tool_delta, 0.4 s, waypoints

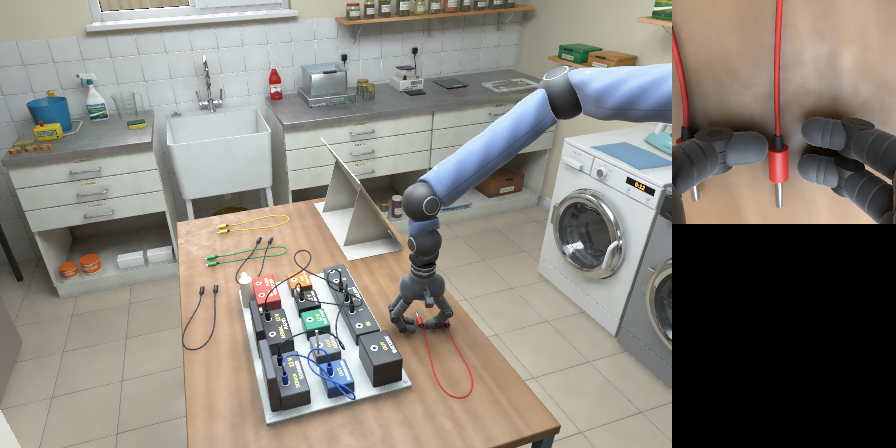R 187 870 969, 0 100 0, -100 0 -2, 22, tips 0 -23 158, 15 22 160, -15 21 159. Base. Camera 871, -2 50 87, 100 3 0

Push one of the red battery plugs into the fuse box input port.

R500499502500500500490t500505501i500494501m500494501 B500500500
